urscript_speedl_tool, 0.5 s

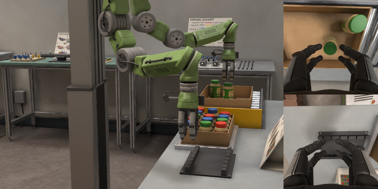R 154 411 1435, 0 100 -1, 26 1 97, 24, tips 19 -20 146, 18 20 146, -18 20 146, -18 -20 147. L 446 343 2244, 0 100 0, 27 0 96, 44, tips 18 30 146, 18 -31 147, -18 -30 147, -18 30 147. Base. Camera 474, 0 19 98, 100 1 0

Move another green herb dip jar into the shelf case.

speedl(in_tool([0.000, 0.000, 0.000, 0.00, 0.00, 0.00]), a=5) # right
rq_move(206) # right
set_thumb([0.000, 0.000, 0.000]) # right
set_index([0.000, 0.000, 0.000]) # right
set_middle([0.000, 0.000, 0.000]) # right
set_ring([0.000, 0.000, 0.000]) # right
speedl(in_tool([-0.003, -0.003, 0.063, 0.00, 0.00, 0.00]), a=5) # left
rq_move(200) # left
set_thumb([-0.001, -0.018, 0.000]) # left
set_index([0.000, 0.019, 0.000]) # left
set_middle([0.000, 0.019, 0.000]) # left
set_ring([0.000, -0.018, 0.000]) # left
set_base([0.000, 0.000, 0.000])
